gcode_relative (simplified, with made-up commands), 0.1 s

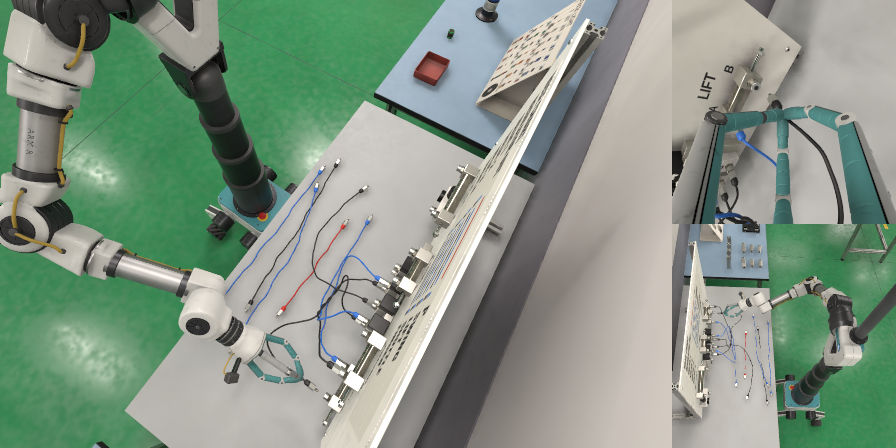R 652 -444 107, 77 5 -63, -63 -4 -77, 0, tips 0 -5 197, 5 2 198, -6 2 198. Base. Camera 709 -396 1038, -22 33 -92, 81 59 2

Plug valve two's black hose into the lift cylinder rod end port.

G91 G1 X2.4 Y0.8 Z3.4 A0.0 B0.0 C0.0 S15.7
